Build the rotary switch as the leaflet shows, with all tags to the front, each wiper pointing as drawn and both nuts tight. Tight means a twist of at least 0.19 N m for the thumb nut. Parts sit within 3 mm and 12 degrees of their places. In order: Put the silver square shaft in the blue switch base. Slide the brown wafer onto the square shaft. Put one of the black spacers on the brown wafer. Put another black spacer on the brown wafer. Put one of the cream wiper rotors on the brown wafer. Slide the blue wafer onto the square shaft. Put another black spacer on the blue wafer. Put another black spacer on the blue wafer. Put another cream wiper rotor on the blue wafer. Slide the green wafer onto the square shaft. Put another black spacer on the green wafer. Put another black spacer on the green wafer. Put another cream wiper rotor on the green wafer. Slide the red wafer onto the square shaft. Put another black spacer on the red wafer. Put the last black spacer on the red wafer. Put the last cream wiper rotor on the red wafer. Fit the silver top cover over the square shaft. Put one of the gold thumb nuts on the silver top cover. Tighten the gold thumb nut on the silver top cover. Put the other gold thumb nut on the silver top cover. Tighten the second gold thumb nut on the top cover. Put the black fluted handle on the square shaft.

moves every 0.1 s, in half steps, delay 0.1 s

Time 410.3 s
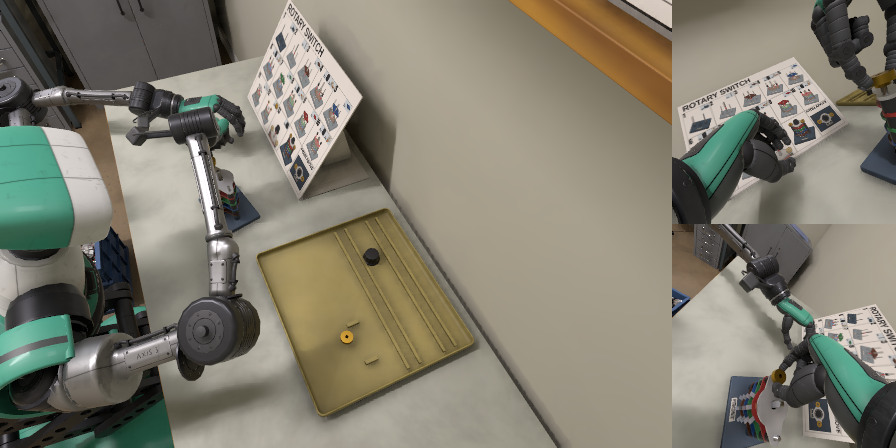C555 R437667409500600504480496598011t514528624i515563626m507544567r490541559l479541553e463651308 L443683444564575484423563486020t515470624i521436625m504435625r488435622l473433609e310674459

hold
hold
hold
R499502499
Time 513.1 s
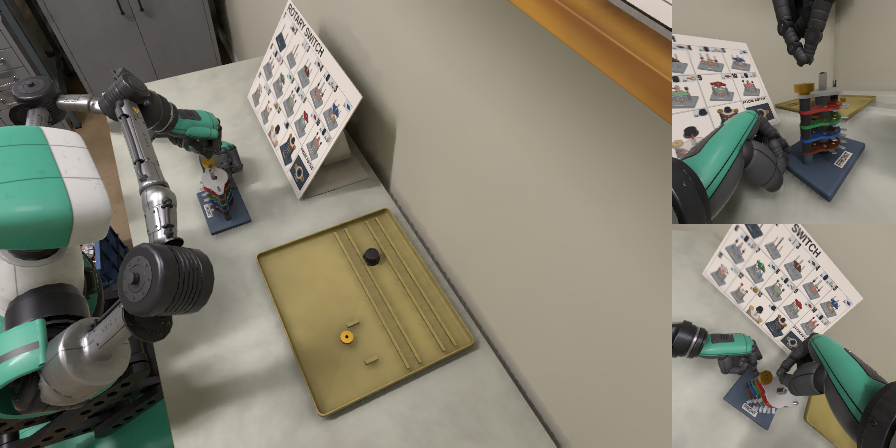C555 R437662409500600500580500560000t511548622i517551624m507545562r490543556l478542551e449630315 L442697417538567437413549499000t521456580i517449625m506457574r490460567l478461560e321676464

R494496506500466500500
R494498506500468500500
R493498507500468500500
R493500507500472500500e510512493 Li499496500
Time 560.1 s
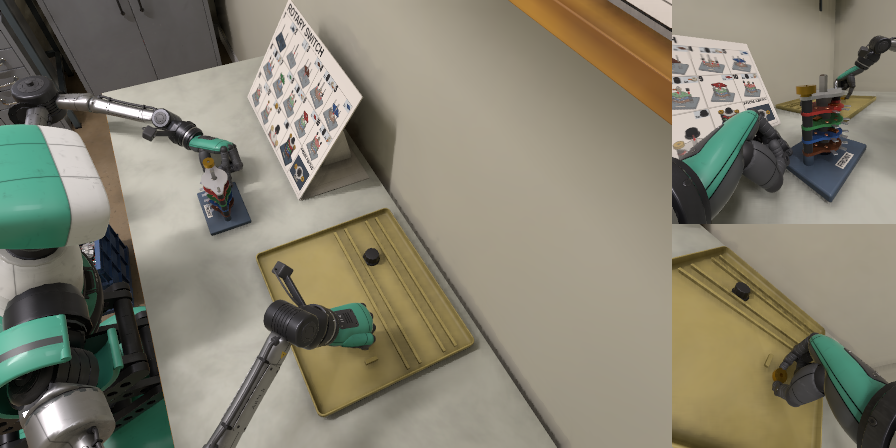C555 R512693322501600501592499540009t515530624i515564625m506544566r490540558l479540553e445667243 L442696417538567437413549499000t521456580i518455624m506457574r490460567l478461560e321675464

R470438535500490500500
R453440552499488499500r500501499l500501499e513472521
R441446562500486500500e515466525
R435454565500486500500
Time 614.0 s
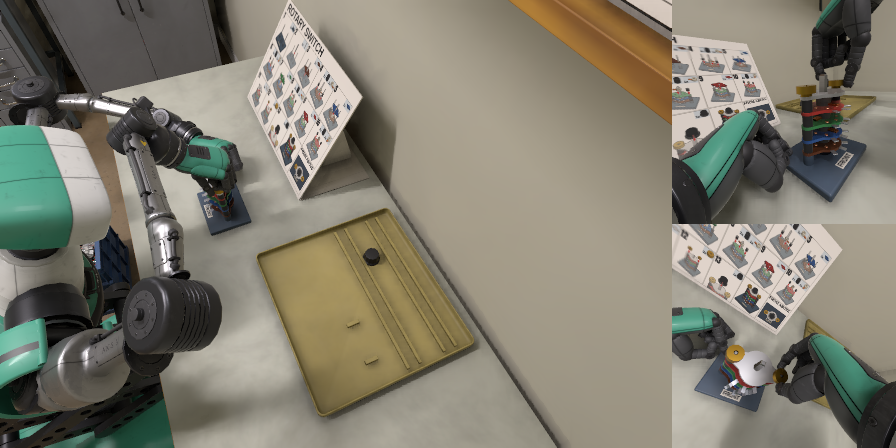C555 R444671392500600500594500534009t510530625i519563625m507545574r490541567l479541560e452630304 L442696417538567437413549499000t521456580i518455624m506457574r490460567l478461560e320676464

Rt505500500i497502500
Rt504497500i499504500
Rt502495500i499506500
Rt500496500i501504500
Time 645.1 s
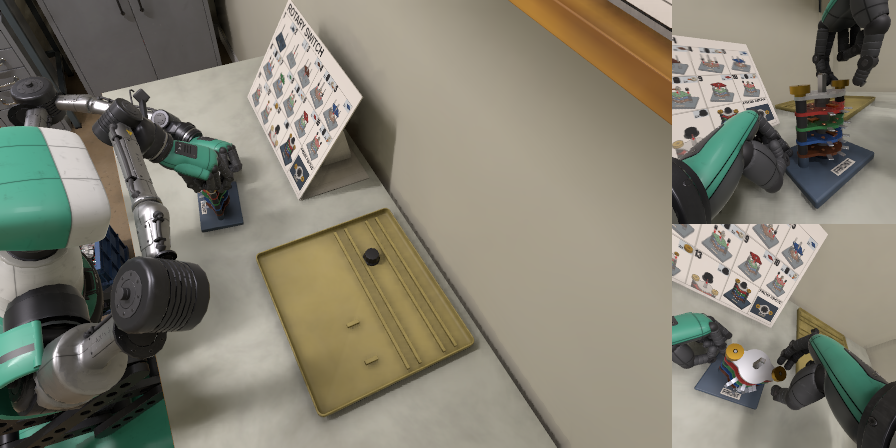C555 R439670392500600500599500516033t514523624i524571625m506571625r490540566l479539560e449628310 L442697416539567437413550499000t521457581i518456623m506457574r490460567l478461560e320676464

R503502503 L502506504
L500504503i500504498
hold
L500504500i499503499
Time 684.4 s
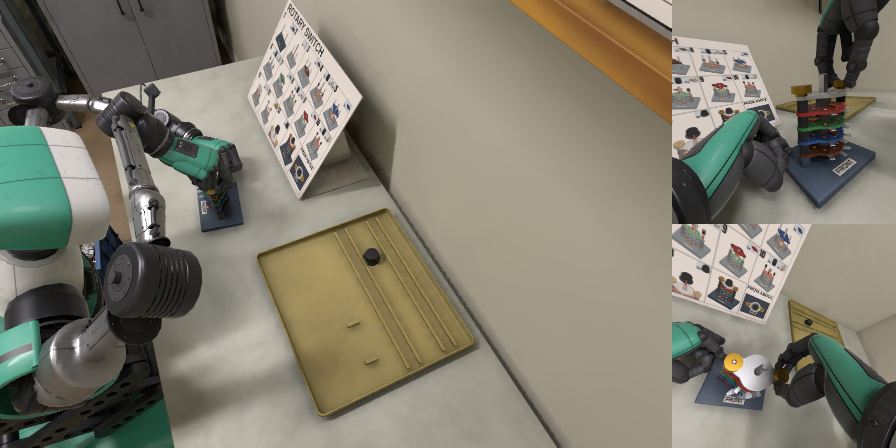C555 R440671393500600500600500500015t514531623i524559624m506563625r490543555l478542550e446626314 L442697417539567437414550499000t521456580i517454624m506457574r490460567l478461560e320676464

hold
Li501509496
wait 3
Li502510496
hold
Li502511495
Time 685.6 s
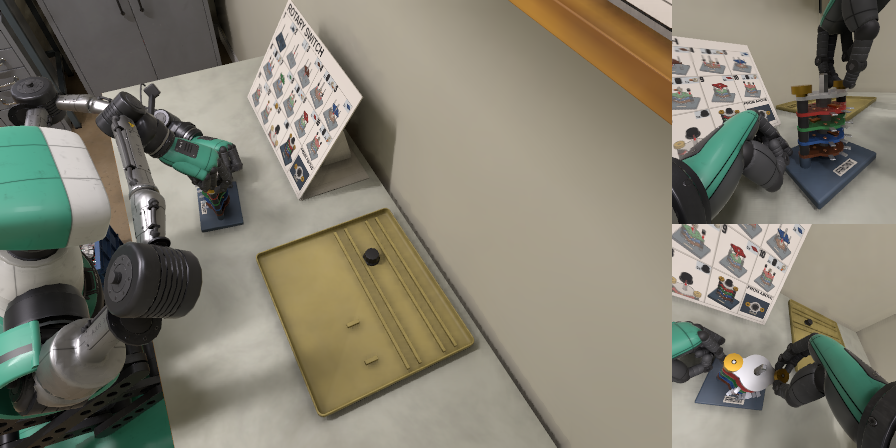C555 R440671393500600500600500500015t515531624i524560624m506563625r490543555l478542550e446626314 L442697417540567437414550499000t521456580i518455623m506457574r490460567l478461560e320676464

R501500501500506500500t507527489i497487495m500483492
R501500501500512500500m499483492
R503500500500518500500 L500518500i503512494
R501500499500520500500
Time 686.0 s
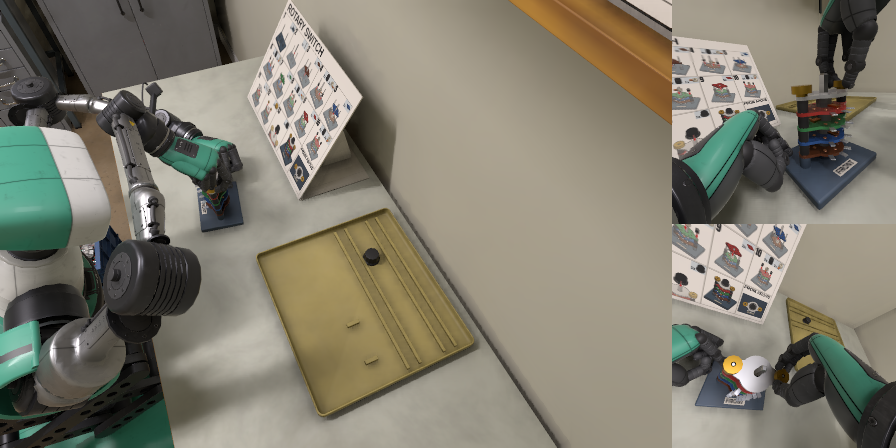C555 R440671393500600500600500495015t516531624i523559625m507563625r490543555l478542550e445626315 L442697417540567437414550499000t521456580i518455623m506457574r490460567l478461560e320676464

R501500499500522500500
R503498500499522501500
R503498500499518501500
hold
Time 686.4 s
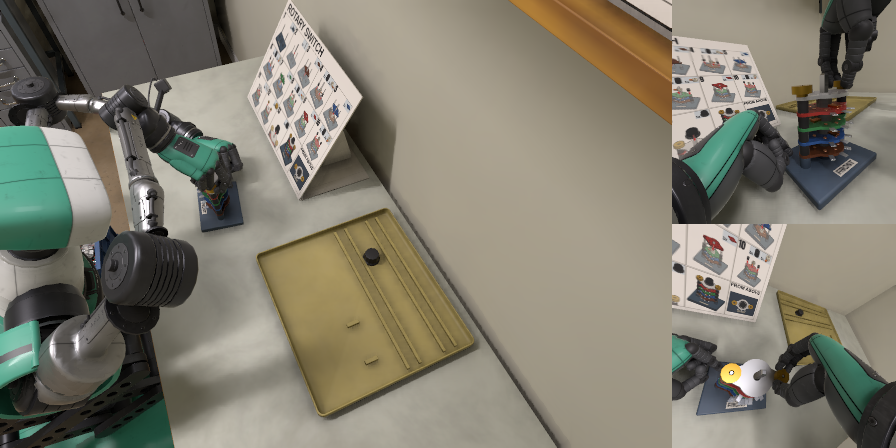C555 R440671394500600500598500481015t516531624i523559625m506563625r490543555l478542550e444625318 L442697417539567437414550499000t521456580i518455623m506457574r490460567l478461560e320676464

Rt507528489i498489496
hold
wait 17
R501500501500508500500t507529488i497488496m499482492e490494504
R500500503500514500500t507530487i497488495m499481491
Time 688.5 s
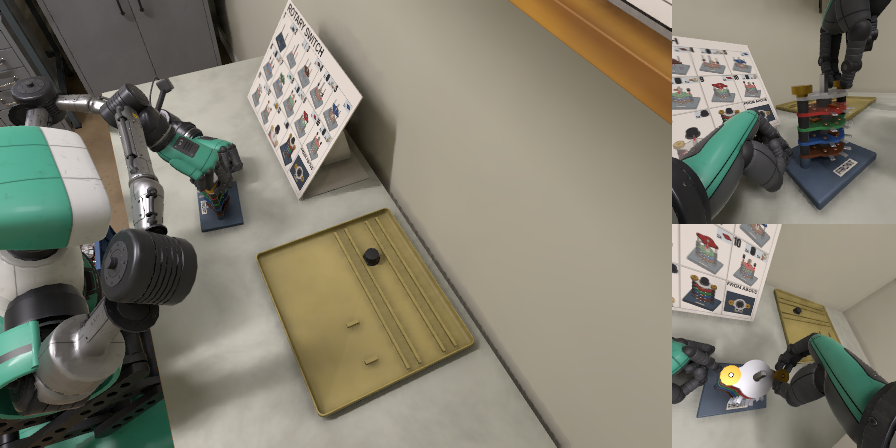C555 R440671393500600500598500479015t516531624i524559625m506563625r490543555l478542550e443625318 L442697417539567437414550499000t521456580i518455623m506457574r490460567l478461560e320676464

R500500500500518500500
R500500500500518500500
R501500499499518501500
R501500499499518501500
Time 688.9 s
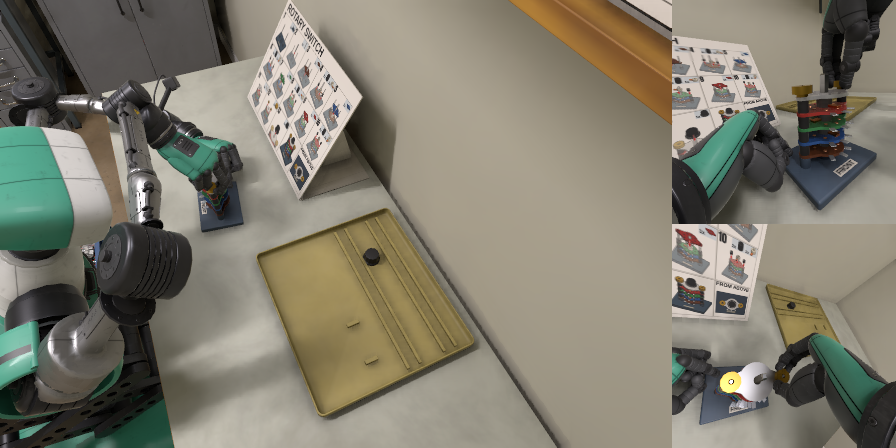C555 R440671394500600501595500468015t514532624i523559625m506563625r490543555l478542550e441624320 L442697417539567437414550499000t521456580i518455623m506457574r490460567l478461560e320676464

R501502499500518500500
R500502497500518500500
R499500499499518501500
R499500499499518501500e489494512
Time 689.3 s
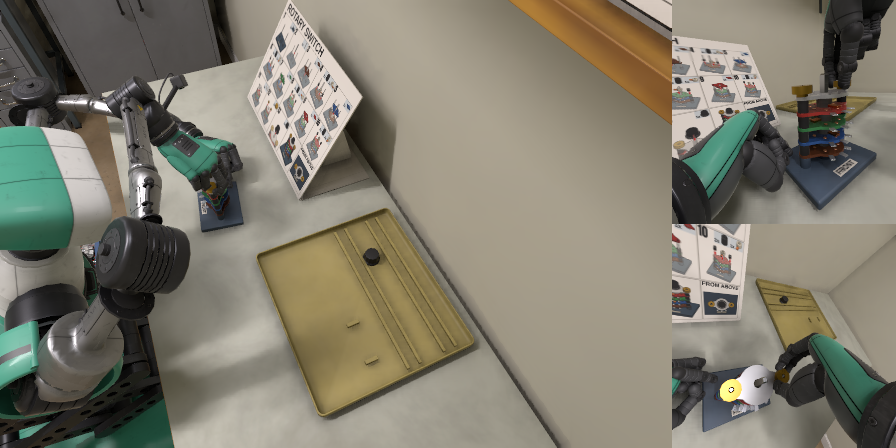C555 R440671394500600501590500456015t514532624i523559625m506563625r490543555l478542550e440625323 L442697417539567437414550499000t521456580i518455623m506457574r490460567l478461560e320676464

hold
R499500499500506500500 L497516500
hold
hold
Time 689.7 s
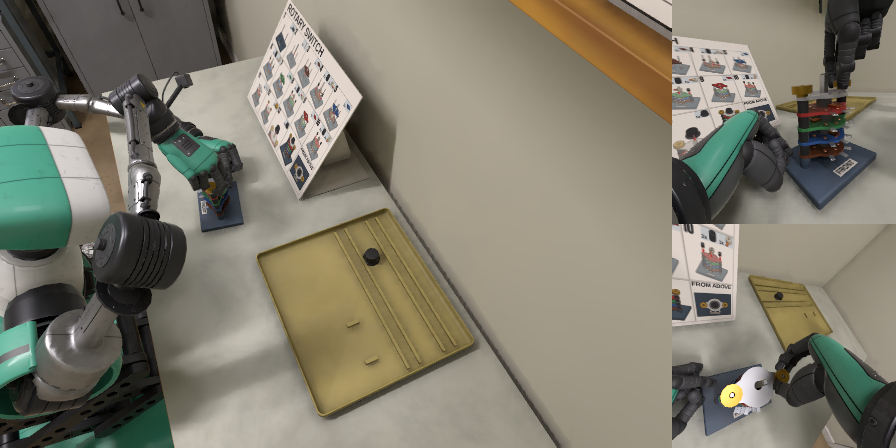C555 R440671394500600501588500452015t514531624i523559625m506563625r490543555l478542550e439624324 L442697417539567437414550499000t521456580i518455623m506457574r490460567l478461560e320676464

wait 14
Rt509530487i498488496m499480490
hold
hold
hold
hold
hold
R500500500500500500500
hold
Rt503528488i497488496m498478489
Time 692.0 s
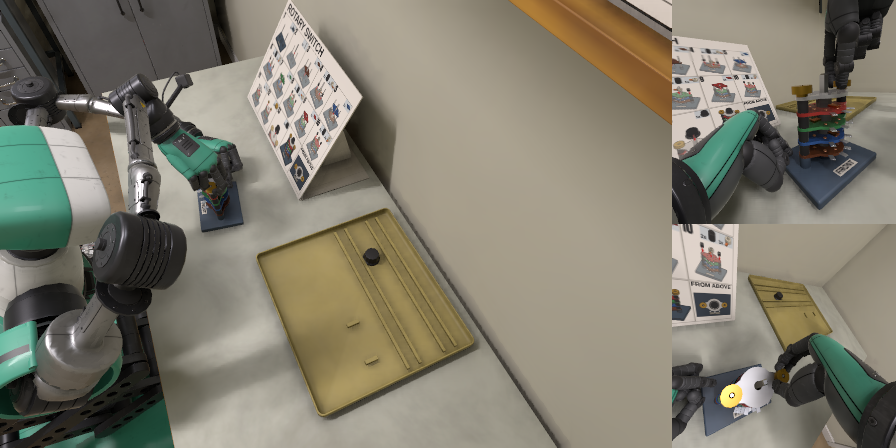C555 R441671394500600501588500452010t523536623i524557624m507563625r490543555l478542550e439624324 L442697417539567437414550499000t521456580i518455623m506457574r490460567l478461560e320676463

Rt498525489m498478489
hold
Rt498515495i499494498m498487495
Rt499502500i500500499m497498500
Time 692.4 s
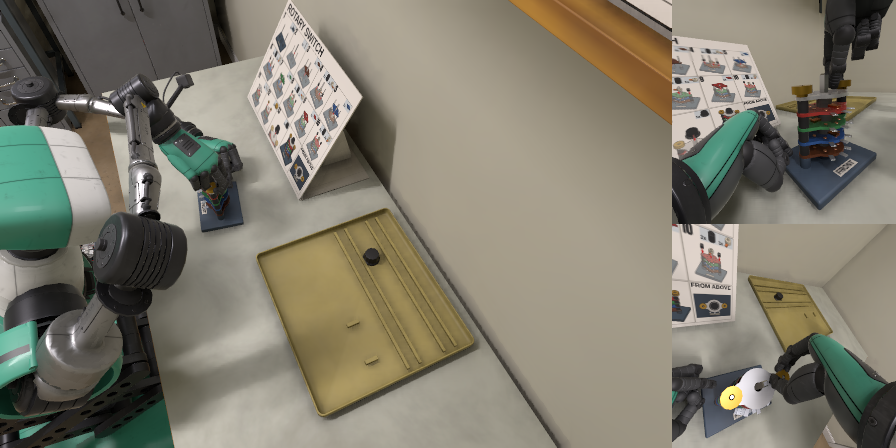C555 R441671393500600501588500452009t524536623i523556625m510562625r490543555l478542550e439624324 L442697417539567437414550499000t521456580i518455623m506457574r490460567l478461560e320676463

Rt498491503i501504501m498504501 L499518501
Rt498490502i500504500m500505500
Rt498491502i500503501m500504500
R497502503t497490502i500503500m500504500
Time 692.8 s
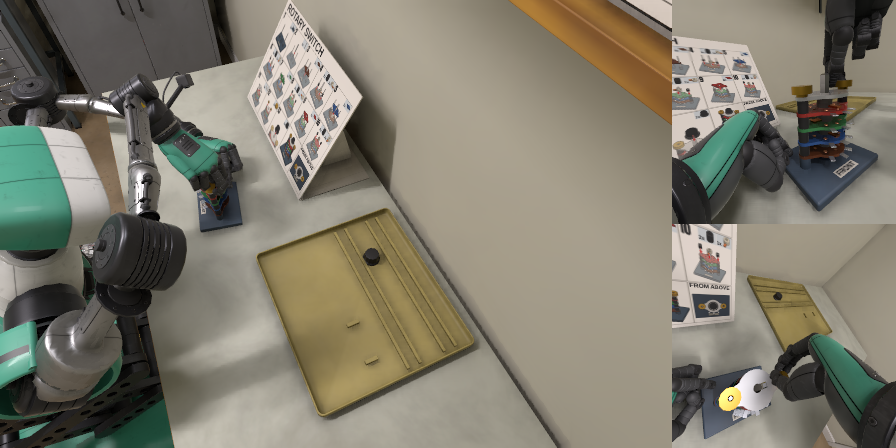C555 R441670393500600501587500451004t527542621i524558625m507563625r490543555l478542550e439624324 L442697417539567437414550499000t521456580i518456623m506457574r490460567l478461560e320676464

Rt493482503i500510500m499508500r500499502l500499501
Rt489475503i500513500m499509500r500498506l501498505
Rt486472503m499506500r500499505l500498504
Rt490486501r500499507l501498506
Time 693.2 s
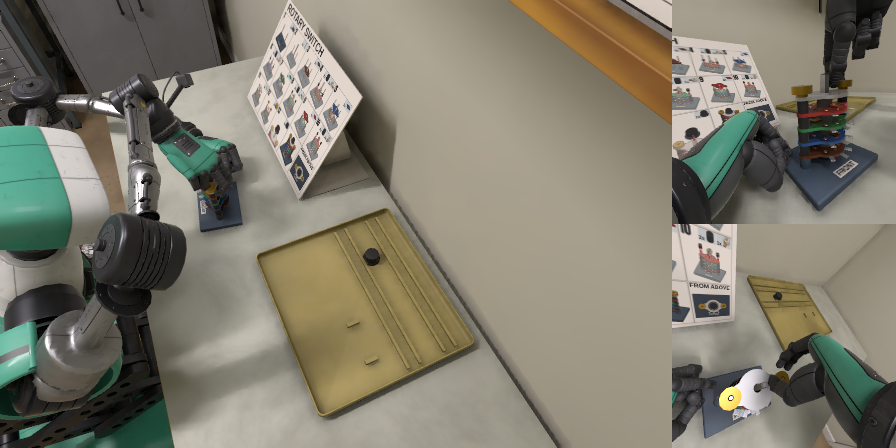C555 R440670393500600501587500451026t522528623i524567625m507571625r490542558l478541552e439624324 L442697417539567437414550499000t521456580i518456623m506457574r490460567l478461560e320676464

Rt497499500
Rt501506500r500499504l501499504
Rr500500502
Rr500500502
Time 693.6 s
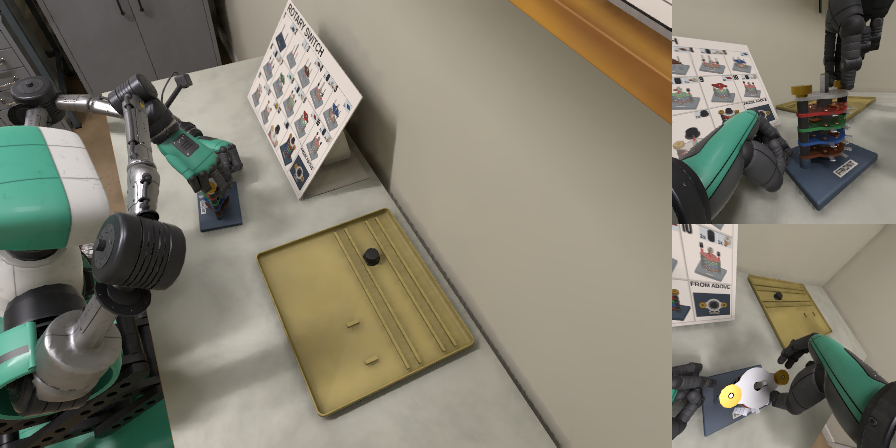C555 R440670393500600501587500452040t514518624i524573625m506573625r490540565l479539558e439624324 L442697417539567437414550499000t521456580i518455623m506457574r490460567l478461560e320676464

Rr500500501
hold
R501494501 L499516501
R501480501e487488499 L499512501
R507464501e481480493 L499510501
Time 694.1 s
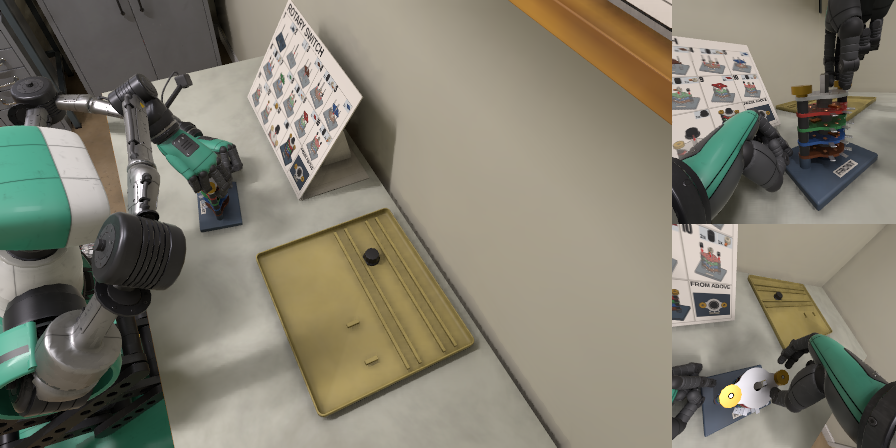C555 R440670393500600501587500452038t515520624i524573625m506573625r490540566l479539559e439624324 L442697417539567437414550499000t521456580i518455623m506457574r490460567l478461560e320676463

R518456498499494501500e486480486 L499508501
R528460494499486501500e498488476 L499506501
R535478489500476500500 L500504500
R532494489499468499500 L500502500
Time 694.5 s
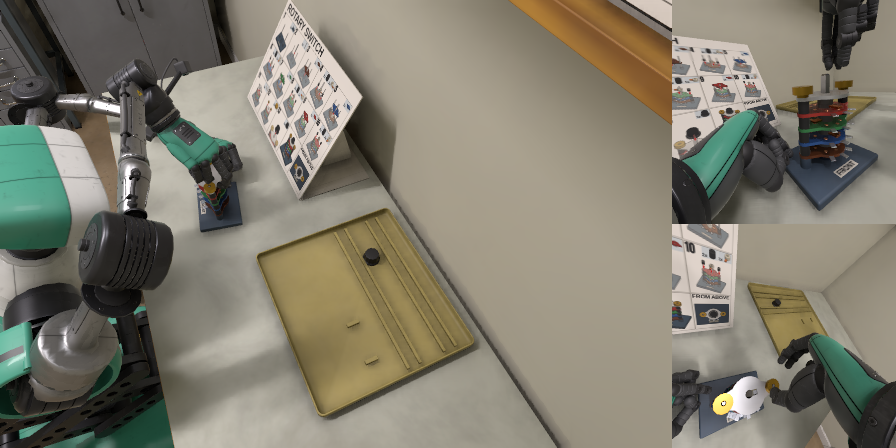C555 R444661392499600500591501457038t515520624i524573625m506573625r490540566l479539559e437620319 L442696417539567437413550499000t521456580i518459622m506457574r490460567l478461560e320676464

R524500492501462499500 L500498500
R514502497501462499500 L499496499
R508500497500464500500 L499494499
R508500497500464500500 L500494500i499496502
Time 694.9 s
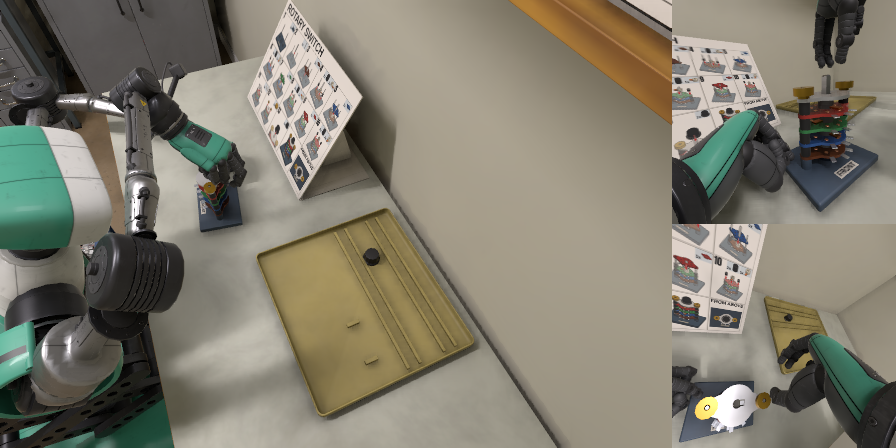C555 R449661391500600500598500479038t515520624i524573625m506573625r490540566l479539559e441621313 L442696417538567437413549499000t521456580i520464619m506457574r490460567l478461560e320676464

R507500498500462500500e515504467 Li498493504
R508500500500462500500 Li498493504
R510500498500464500500 Li499494503
R513502495500464500500 Li499496501
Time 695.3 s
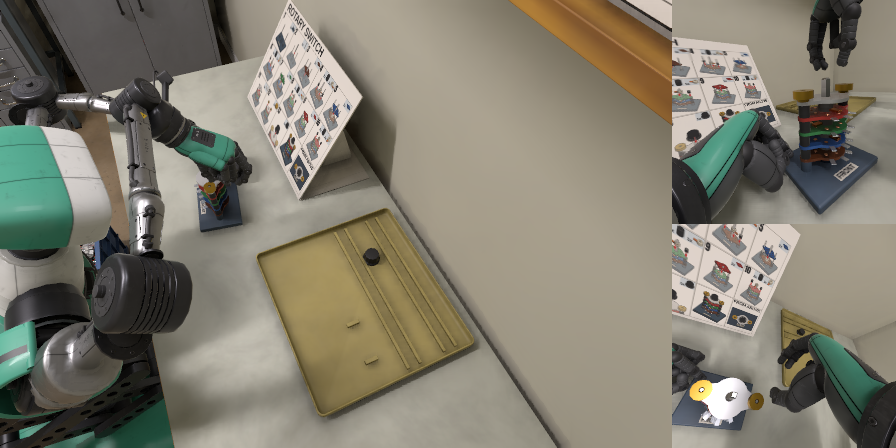C555 R450661391500600500600500506038t515520624i524573625m506573625r490540566l479539559e445623307 L442695417538567437413549499000t521456580i518457623m506457574r490460567l478461560e320676464

R517502494500464500500e535532467
R521502492500464500500e539540468 Li500497501
R528504491501464501500
R532506489501464501500
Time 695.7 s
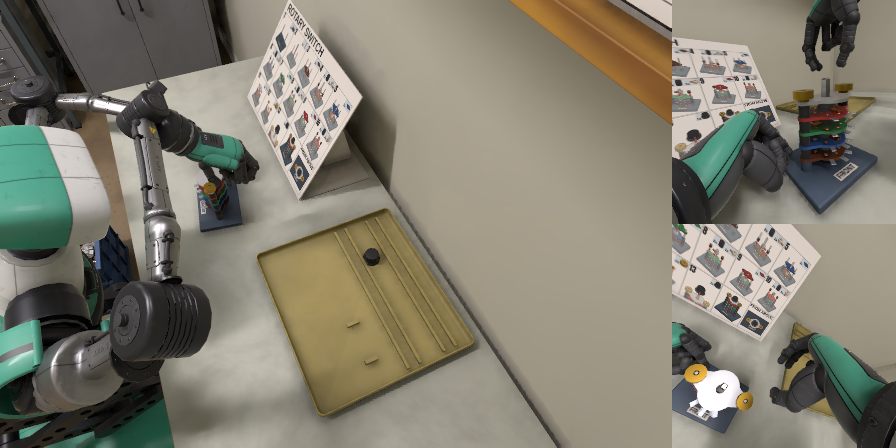C555 R454661390500600500595500532038t515520624i524573625m506573625r490540566l479539559e451629300 L442695417539567437413549499000t521456580i517453624m506457574r490460567l478461560e320676463

R539508488500462500500
R545510488500462500500
R549514486500464500500
R553516485500464500500
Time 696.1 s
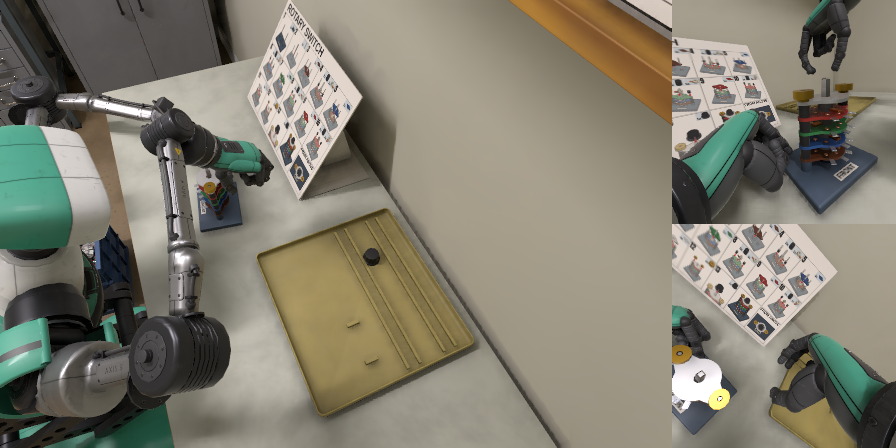C555 R462663388500600500583500556038t515520624i524573625m506573625r490540566l479539559e457636292 L442695417538567437413549499000t521456580i518452625m506457574r490460567l478461560e320676463

R559518482500464500500
R563522480501464501500e513540460
R566526477503462500500e512540462
R566526477501462499500
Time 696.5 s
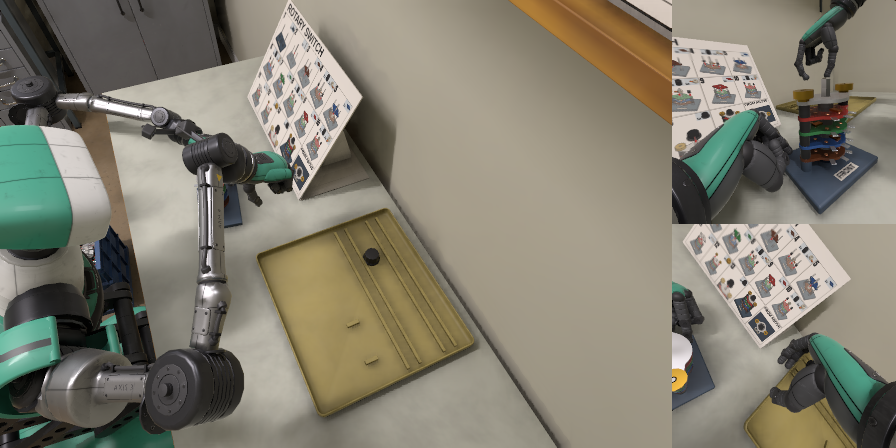C555 R474667384500600499565501576038t515520624i524573625m506573625r490540566l479539559e460644284 L442695417538567437413549499000t521456580i518452625m506457574r490460567l478461560e320676464

R565524479501464499500
R566530480500464500500
R569528480500464500500
R569528480500462500500
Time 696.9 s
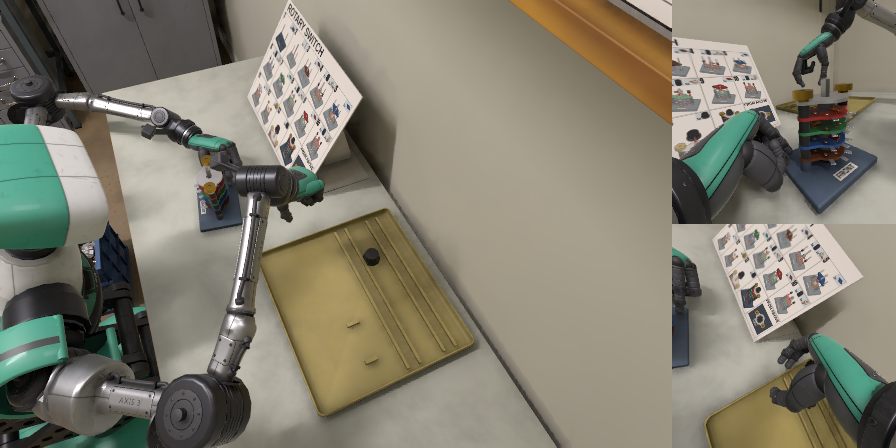C555 R487672380500600500543500590038t515520624i524573625m506573625r490540566l479539559e463653279 L442695417538567437413549499000t521456580i518452625m506457574r490460567l478461560e320675463

R567528479500462500500
R569528480500464500500
R567530481500468500500
R569532483499472499500
